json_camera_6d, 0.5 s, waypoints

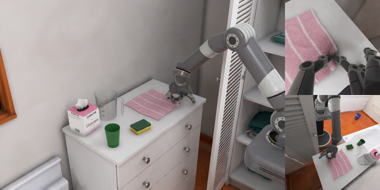R 197 22 1905, -5 53 85, 98 -12 13, 0, tips 0 -15 176, 30 102 173, 0 9 178, -30 101 174. Camera 1816, -1 -87 -49
{"arm": {"position": [0.197, 0.022, 1.905], "rotation": [-0.168, -0.841, 0.514, 0.985, -0.119, 0.128], "gripper": 0.000, "thumb": [0.000, -0.015, 0.176], "index": [0.030, 0.102, 0.173], "middle": [0.000, 0.009, 0.178], "ring": [-0.030, 0.101, 0.174]}}

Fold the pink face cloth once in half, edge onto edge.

{"arm": {"position": [0.159, -0.008, 1.885], "rotation": [-0.285, -0.844, 0.455, 0.952, -0.192, 0.239], "gripper": 0.000, "thumb": [0.000, 0.013, 0.161], "index": [0.030, 0.098, 0.176], "middle": [0.000, -0.031, 0.152], "ring": [-0.030, 0.095, 0.176]}}
